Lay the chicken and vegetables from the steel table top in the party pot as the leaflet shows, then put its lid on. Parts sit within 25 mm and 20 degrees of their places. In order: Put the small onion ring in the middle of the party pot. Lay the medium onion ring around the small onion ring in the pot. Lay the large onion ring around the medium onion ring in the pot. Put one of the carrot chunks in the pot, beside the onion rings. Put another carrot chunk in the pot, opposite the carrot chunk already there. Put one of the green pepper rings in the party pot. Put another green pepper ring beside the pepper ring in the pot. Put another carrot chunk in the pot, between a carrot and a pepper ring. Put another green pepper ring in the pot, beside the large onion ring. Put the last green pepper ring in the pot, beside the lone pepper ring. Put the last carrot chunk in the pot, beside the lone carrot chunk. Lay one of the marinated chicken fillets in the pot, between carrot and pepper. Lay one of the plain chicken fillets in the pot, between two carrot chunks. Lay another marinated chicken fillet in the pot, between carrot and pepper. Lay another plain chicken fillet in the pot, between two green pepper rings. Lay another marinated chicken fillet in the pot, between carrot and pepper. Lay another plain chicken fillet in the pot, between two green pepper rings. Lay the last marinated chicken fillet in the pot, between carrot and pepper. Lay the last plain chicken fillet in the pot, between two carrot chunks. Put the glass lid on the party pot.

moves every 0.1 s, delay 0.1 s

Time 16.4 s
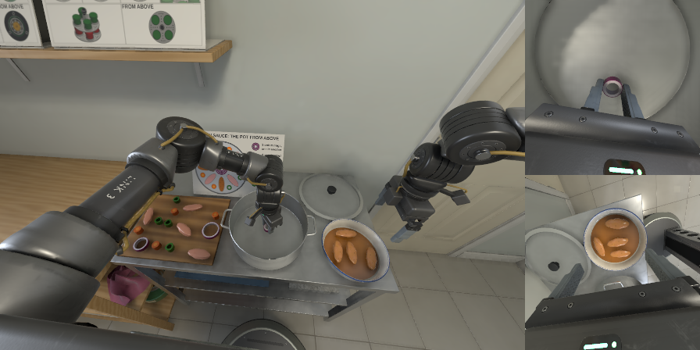C544 R588612318500600500488500401110e634523284 L504658338500600500450500587032e451557335

L499512500
L500509500
L500505500500500500515
L500503499500500500509
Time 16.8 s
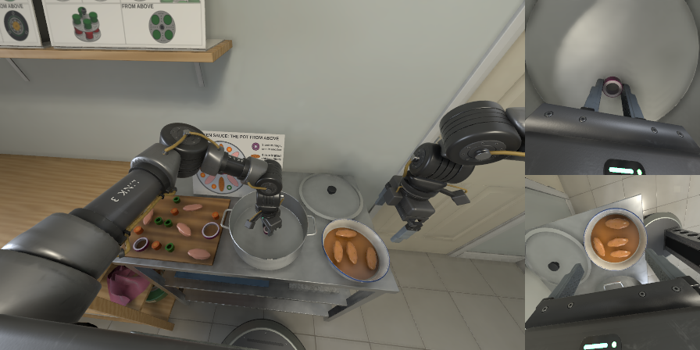C544 R588612318500600500488500401110e634523283 L504662338500600500450501587032e451561335

L500502499
L500501500
L500498500e502495500
L497488500
